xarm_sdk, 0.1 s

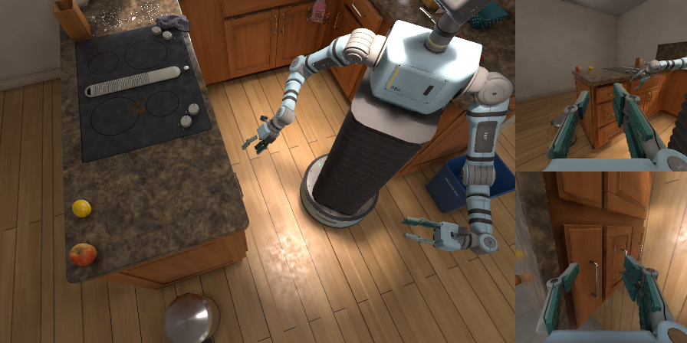R 343 -484 864, 45 -46 -77, -54 55 -64, 72. L 477 185 1041, 24 -97 0, -97 -24 0, 39. Camera 923 -159 1970, -39 -20 -90, -45 89 0
right.set_servo_cartesian([342.7, -484.2, 863.7, -140.1, 0.1, -135.4])
right.set_gripper_position(513)
left.set_servo_cartesian([477.4, 185.0, 1041.1, -91.4, -89.9, -164.7])
left.set_gripper_position(280)

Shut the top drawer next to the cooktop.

finish()
